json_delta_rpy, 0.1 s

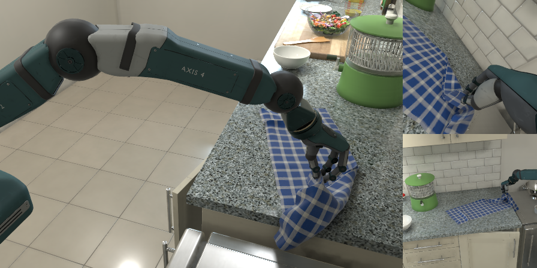R 362 -681 1017, 1 -1 -100, 38 -93 1, 0, tips 16 38 124, 21 52 125, 2 51 124. Camera -310 -640 1523, 79 27 -55, 33 -94 1

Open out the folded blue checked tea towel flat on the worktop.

{"arm": {"position": {"x": -8.8, "y": -15.4, "z": 3.1}, "rotation": {"roll": -0.4, "pitch": -1.0, "yaw": -2.1}}}
